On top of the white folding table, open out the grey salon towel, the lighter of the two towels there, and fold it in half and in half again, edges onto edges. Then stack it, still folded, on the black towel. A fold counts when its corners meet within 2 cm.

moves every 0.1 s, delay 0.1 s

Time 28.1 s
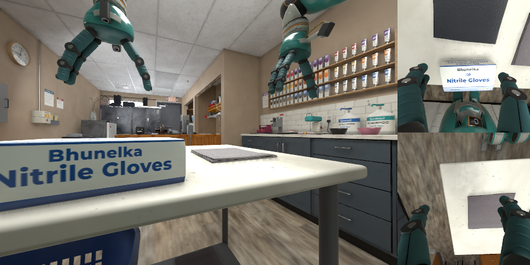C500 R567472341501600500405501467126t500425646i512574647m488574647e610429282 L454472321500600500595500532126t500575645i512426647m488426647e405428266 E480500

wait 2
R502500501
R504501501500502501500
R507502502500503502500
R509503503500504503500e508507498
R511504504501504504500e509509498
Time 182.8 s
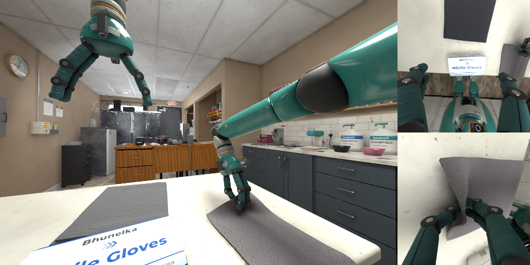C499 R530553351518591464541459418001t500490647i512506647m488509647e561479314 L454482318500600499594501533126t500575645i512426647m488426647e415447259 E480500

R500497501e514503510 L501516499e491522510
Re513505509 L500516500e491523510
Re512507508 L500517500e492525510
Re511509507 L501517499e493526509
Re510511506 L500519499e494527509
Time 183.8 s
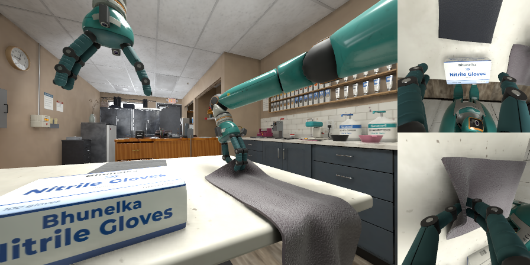C500 R529526353518591463541459418001t500490647i512506647m488509647e571461323 L453476320500600499595500533126t500575645i512426647m488426647e405448271 E480500

Re502512502 L500516500e499521505
Re502511501 L500516499500500500500e498520504
R500500500e501510501 L501513499e498516503
Re501509501 L500512500e498513502
R500501500e500507501 L500510500e499509501
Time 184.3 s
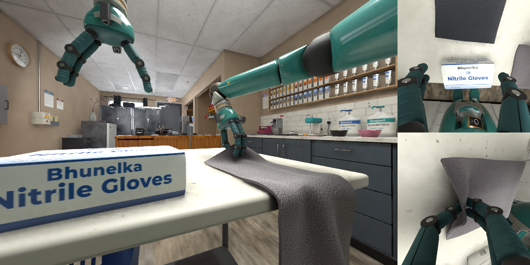C500 R527513351518591464541459418001t500490647i512506647m488509647e570454322 L450471316500600500594500534126t500575645i512426647m488426647e402446270 E480500

R500502500e499506501 L500508500500500500500e498508500
L500504500
hold
hold
R500502500
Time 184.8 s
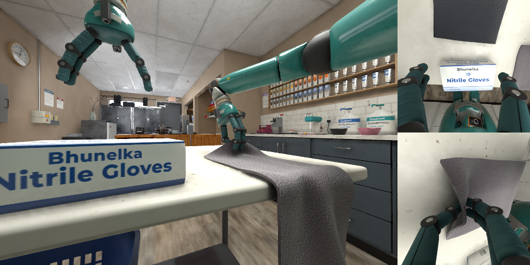C500 R531511354517591463540460418001t500490647i512506647m488509647e574455325 L454472321500600500595500532126t500575645i512426647m488426647e404447276 E480500

hold
hold
hold
hold
hold
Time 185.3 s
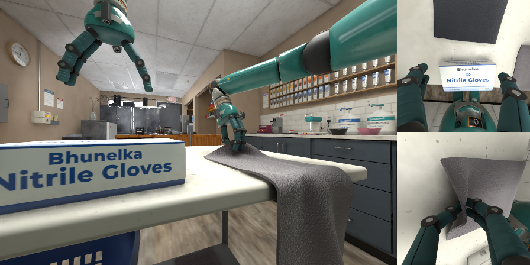C500 R531512354517591463540459418001t500490647i512506647m488509647e574455325 L454472321500600500595500532126t500575645i512426647m488426647e404447276 E480500

R497500508
R494500517
R491501525
R490501531e461503506
R489500532504499500500e461500504
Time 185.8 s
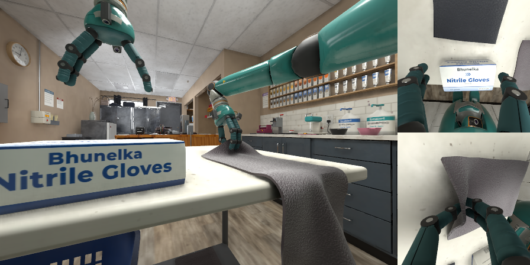C500 R528512361517591463540459418001t500490647i512506647m488509647e567457327 L454473321500600500595500532126t500575645i512426647m488426647e404447276 E480500

R488499532508499502500
R489500532510500504500
R490501531512500504500
R489501530514500504500
R489500529515500505500
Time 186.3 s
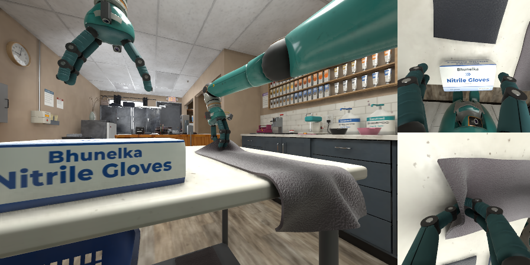C500 R522511379514596476542472414001t500489647i512506647m488509647e550458328 L454472321500600500595500532126t500575645i512426647m488426647e404447276 E480500

R490500528515500505500
R491501528515500505500
R492501524513500505500
R494501519510500504500
R495501514508500502500
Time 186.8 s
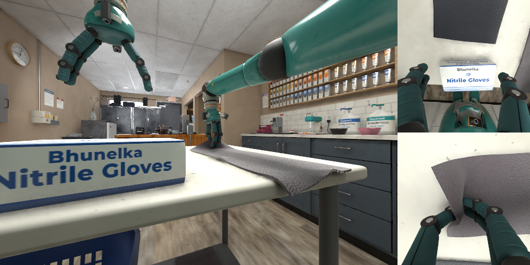C500 R517511395505600502543499410001t500489647i512506647m488509647e549458328 L454472321500600500595500532126t500575645i512426647m488426647e405447276 E480500

R496501510506500502500
hold
hold
hold
hold
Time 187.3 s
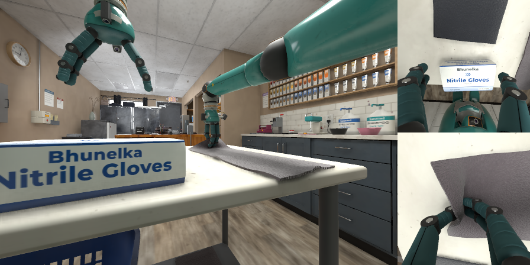C500 R515512399502599510543508410001t500489647i512506647m488509647e550458328 L454472321500600500595500532126t500575645i512426647m488426647e404447276 E480500

hold
R500502501500501503500
R500503501500502505500t500509495i500496497m500496497
R500504501t500491499i500513500m500512500
R499504501500500502500t500478499i500526500m500524500
R498502503502500501500t500475499i500526499m500525500
